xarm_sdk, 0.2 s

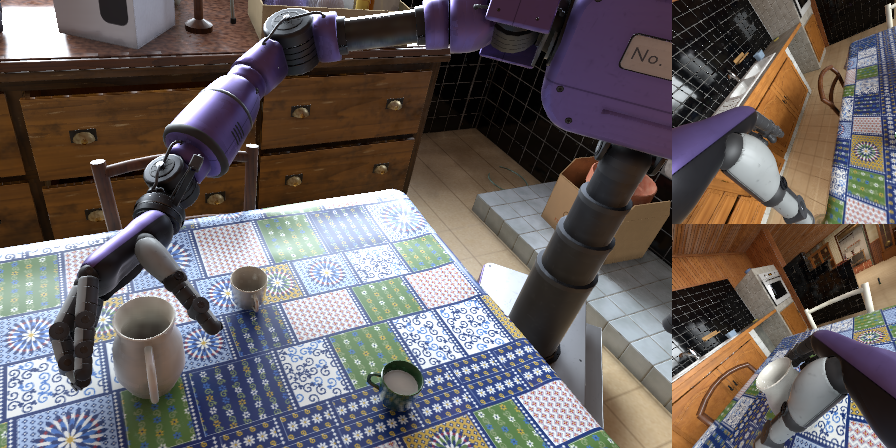R 907 -711 856, 53 76 -37, 83 -56 6, 168, tips 26 -19 216, 37 182 218, 6 183 219, -22 184 213, -49 181 180. L 780 -8 1053, 0 0 -100, -100 0 0, 168, tips 26 18 216, 37 -182 218, 7 -183 219, -22 -184 213, -49 -181 180. Camera 1336 -330 1546, -76 -21 -61, -36 93 13
right.set_servo_cartesian([906.9, -711.0, 855.9, 171.1, -67.8, 64.4])
right.set_gripper_position(850)
right.move_thumb(26.5, -19.1, 216.0)
right.move_index(36.6, 182.2, 218.3)
right.move_middle(6.5, 183.1, 219.5)
right.move_ring(-21.9, 184.1, 212.9)
right.move_little(-49.0, 180.7, 180.1)
left.set_servo_cartesian([780.2, -7.7, 1052.8, 179.9, 0.0, -90.0])
left.set_gripper_position(850)
left.move_thumb(26.3, 18.5, 216.2)
left.move_index(36.8, -182.4, 218.3)
left.move_middle(7.0, -183.0, 219.2)
left.move_ring(-21.9, -184.0, 212.7)
left.move_little(-49.1, -180.8, 180.0)

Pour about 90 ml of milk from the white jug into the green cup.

right.set_servo_cartesian([905.1, -712.5, 857.4, 171.0, -67.7, 64.3])
right.move_thumb(26.5, -19.1, 216.3)
right.move_index(36.5, 182.1, 218.7)
right.move_middle(6.5, 183.4, 219.4)
right.move_ring(-21.7, 183.5, 212.9)
right.move_little(-48.5, 180.4, 180.2)
